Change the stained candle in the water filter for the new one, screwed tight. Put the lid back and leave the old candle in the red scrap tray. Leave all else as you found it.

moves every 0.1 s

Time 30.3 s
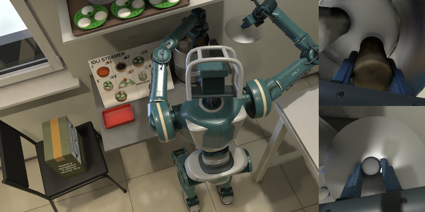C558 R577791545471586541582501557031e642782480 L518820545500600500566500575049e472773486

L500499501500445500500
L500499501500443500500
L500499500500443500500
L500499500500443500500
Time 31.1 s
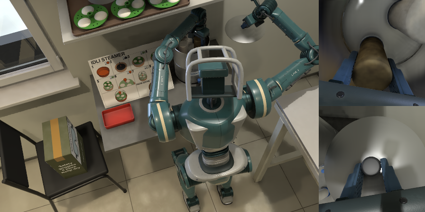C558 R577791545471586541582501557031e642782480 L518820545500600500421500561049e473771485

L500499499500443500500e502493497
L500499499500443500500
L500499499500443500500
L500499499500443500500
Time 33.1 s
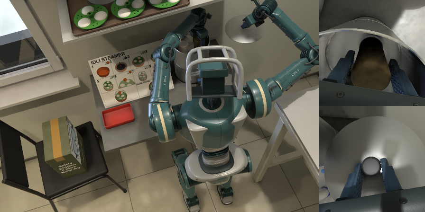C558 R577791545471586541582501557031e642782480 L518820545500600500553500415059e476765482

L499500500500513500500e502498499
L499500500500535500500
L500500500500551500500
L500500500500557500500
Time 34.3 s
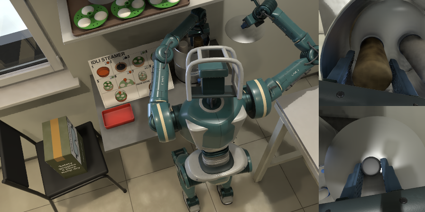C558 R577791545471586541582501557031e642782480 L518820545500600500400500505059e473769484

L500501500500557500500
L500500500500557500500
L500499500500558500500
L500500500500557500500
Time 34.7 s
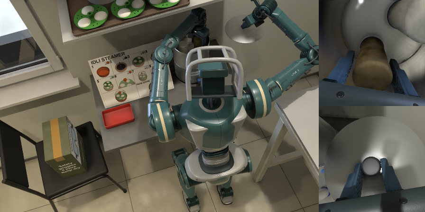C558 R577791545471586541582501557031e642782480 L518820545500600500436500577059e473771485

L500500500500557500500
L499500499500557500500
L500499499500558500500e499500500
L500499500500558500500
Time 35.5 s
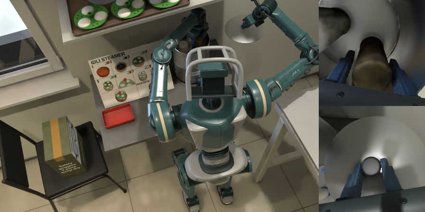C558 R577791545471586541582501557031e642782480 L518820545500600500574500567059e472773486

L500500500500507500500
hold
L500500500500500500460
L500500500500499500460
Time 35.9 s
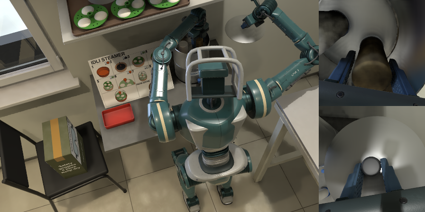C558 R577791545471586541582501557031e642782480 L518820545500600500576500565052e472774486

L500500500500499500460
L500500500500500500460
L500500500500500500490
L500500500500500500490
L500500500500488500490
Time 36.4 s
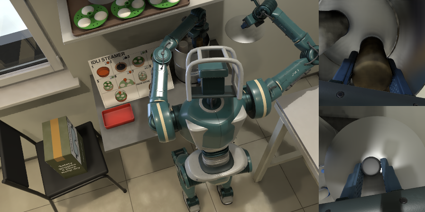C558 R577791545471586541582501557031e642782480 L517820545500600500575500567049e472774486

L500500500500466500500
L500499500500449500500
L500499500500443500500
L500500500500442500500
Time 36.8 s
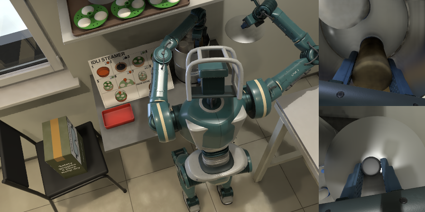C558 R577791545471586541582501557031e642782480 L517820545500600500513500599049e472773485

L500500500500442500500
L500500500500442500500e503494498
L500500500500443500500
L500500499500443500500
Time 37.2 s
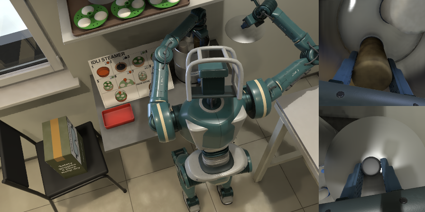C558 R577791545471586541582501557031e642782480 L518820545500600500436500577049e473771485

L500500499500442500500
L501500499500443500500
L501500499500443500500
L501500499500442500500
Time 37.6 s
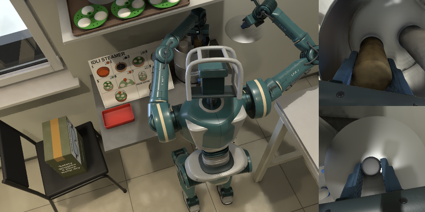C558 R577791545471586541582501557031e642782480 L518820545500600500400500505049e473770484

L500500499500442500500
L500500499500443500500
L501500499500443500500
L501500499500443500500
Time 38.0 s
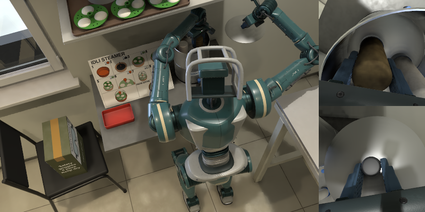C558 R577791545471586541582501557031e642782480 L518820545500600500422500437049e474768484

L501500499500443500500e503493497
L501500499500443500500
L501500499500442500500
L501500499500442500500
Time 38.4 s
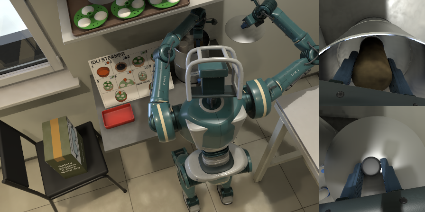C558 R577791545471586541582501557031e642782480 L518820545500600500503500400049e475766483

L501500499500443500500
L501500500500455500500
L501500500500477500500
hold
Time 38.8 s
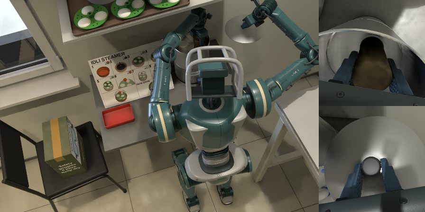C558 R577791545471586541582501557031e642782480 L518820545499600500552500414049e476765482

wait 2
L500499500
L500498500
L500497500
L501495500
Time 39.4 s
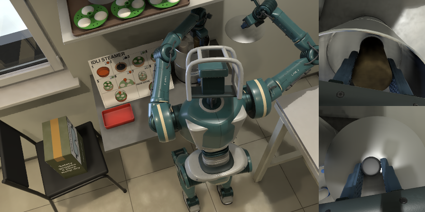C558 R577791545471586541582501557031e642782480 L518819545499600500552500415049e476765482

L501494500
L500494500
L500494500
hold
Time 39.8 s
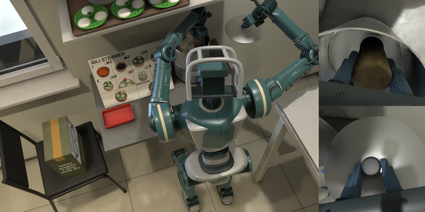C558 R577791545471586541582501557031e642782480 L518817545500600500552500415049e477764482

hold
hold
L500491500
L499481499501500499500
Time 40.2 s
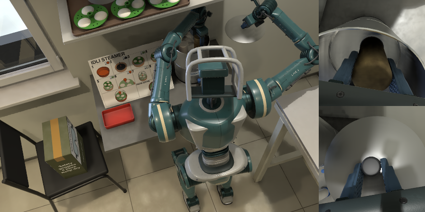C558 R577791545471586541582501557031e642782480 L518815545500600500552500415049e477764482

L497468497504500494500
L493459494508500488500
L488452492513500481500
L484451490516500477500e430466469
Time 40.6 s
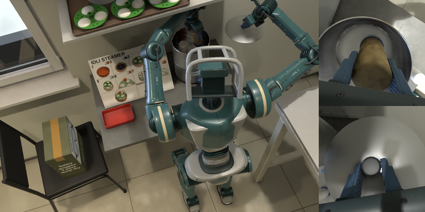C558 R577791545471586541582501557031e642782480 L514798543520597514552502415049e463753476

L479454486517500475500
L474461481515500477500
L466477475509500486500
L460492469
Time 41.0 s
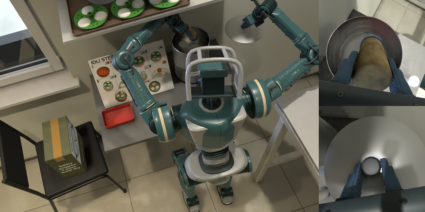C558 R577791545471586541582501557031e642782480 L504785536543585529553502415049e433746461

L458500466
L457501466500500500500
L455501465
L454501465
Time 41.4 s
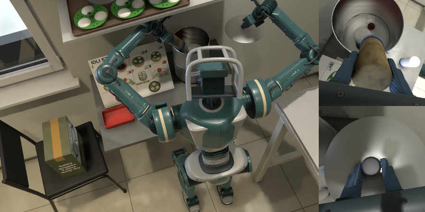C558 R577791545471586541582501557031e642782480 L486786522544584530553503415049e416749447

L454501465
L455501466499500501500
L456503466498500503500
L456508467495500507500e483513469
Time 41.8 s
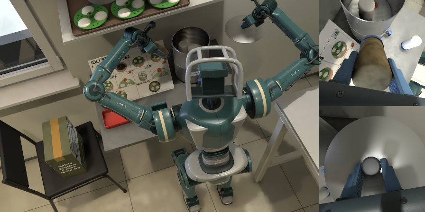C558 R577791545471586541582501557031e642782480 L465786506542586529553503415049e403756431

L457522469488500515500e494503482
L460534472483500522500
L461538473485500520500
L461534473490500514500
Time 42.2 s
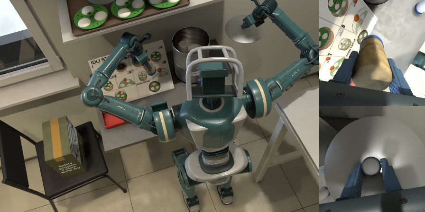C558 R578791545471586541582501557031e642782480 L449800495519597513552501415049e400758425

L460531471494500509500
L461529470496500506500
L462529470496500505500
L461529470496500505500
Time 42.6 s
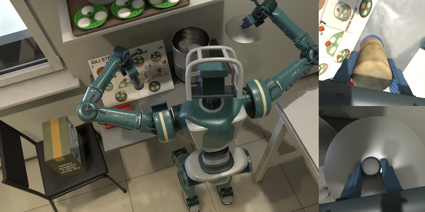C558 R577791545471586541582501557031e642782480 L434811485511599508552501415049e393770415

L461529470496500505500
L462528471496500505500
L462528471496500505500
L462529471496500505500
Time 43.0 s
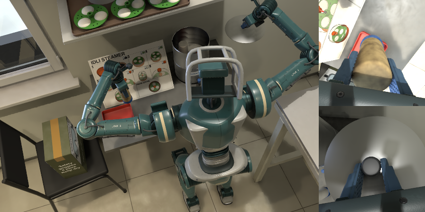C558 R577791545471586541582501557031e642782480 L416824471504600503552501415049e390787403

L468529475497500504500
L475527481497500503500
L486523489e503513487
L494518495
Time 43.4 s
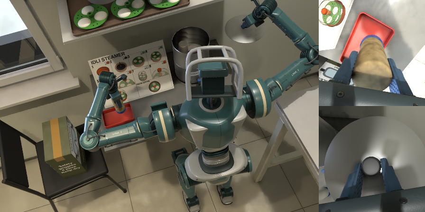C558 R577791545471586541582501557031e642782480 L408835465501600500552500415049e391799394

L499510499
L499503500500500501500
hold
hold
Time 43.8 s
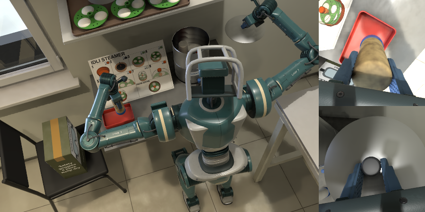C558 R577791545471586541582501557031e642782480 L407837465500600500552500415049e391800393

L500504500
L500510500
L499519500
L499524500
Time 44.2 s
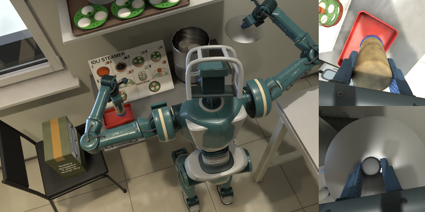C558 R577791545471586541582501557031e642782480 L407843465500600500552500415049e391800393

L499528500
L500527500
L500521500e499496499
L500513500
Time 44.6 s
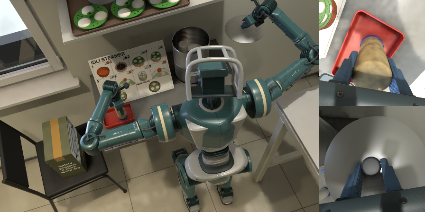C558 R577791545471586541582501557031e642782480 L407853465500600500552500415049e392800391

L501507500
L501503501
L501502500
hold
hold
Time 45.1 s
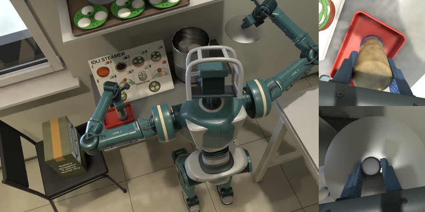C558 R577791545471586541582501557031e642782480 L407855465500600500552500415049e392800392

L500501500500500500517
hold
hold
hold
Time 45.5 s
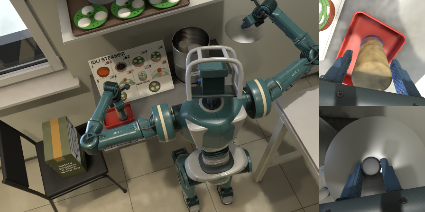C558 R577791545471586541582501557031e642782480 L407855465500600500552500415066e392800392

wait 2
L500496499
L499489499
L499476499
L500463500
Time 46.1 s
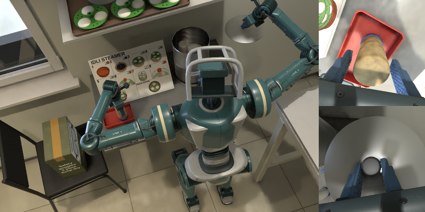C558 R577791545471586541582501557031e642782480 L407850465500600500552500415066e392800391

L508458504500503500500
L521462511500508500500
L533474518499513500504
L542487523499517500500
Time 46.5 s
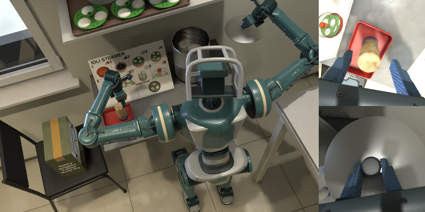C558 R577791545471586541582501557031e642782480 L415835469499600500543500410067e390794399

L547496526500519499500
L548498526500520499500e501470546
L548498526500520500500e505469549
L549496527500520500500e510469552
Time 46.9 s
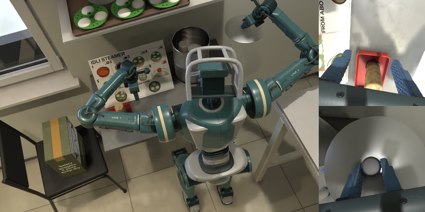C558 R577791545471586541582501557031e642782480 L434833479499600499516500401070e391781418

L549497527500520499500
L548497527501520499500
L549498524501520499500
L552499520501520499500
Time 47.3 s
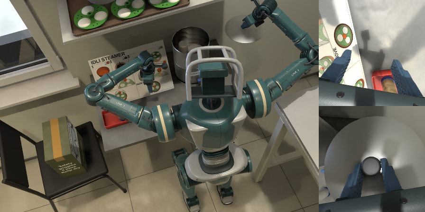C558 R577791545471586541582501557031e642782480 L455832489499600500487499401070e399772440

L553500512500520499500e528485544
L555501502500520499500
L555501495501520499500
L556502492501520499500
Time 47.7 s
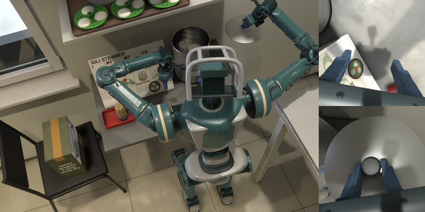C558 R577791545471586541582501557031e642782480 L478832491500600500460500409070e411767458

L555502492500520500500
L554503492500520500500
L554503492500520499500
L554503492500520499500
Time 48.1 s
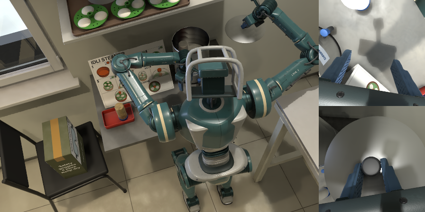C558 R577791545471586541582501557031e642782480 L501833487499600500435499424070e429765472

L552503492500519499500
L549503492500518500500
L540503494500515500500e539499514
L528502496500510499500
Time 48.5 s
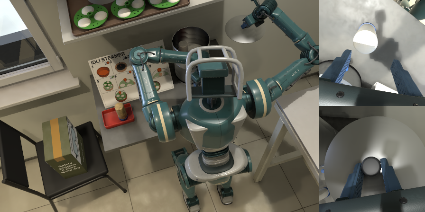C558 R577791545471586541582501557031e642782480 L521835483499600500418499443070e448765480

L516501499501506499500
L507500500
hold
hold
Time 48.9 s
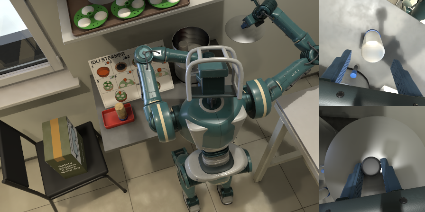C558 R577791545471586541582501557031e642782480 L525835482500600501415500448070e452765481

hold
L499507500
L498515501
L499524501
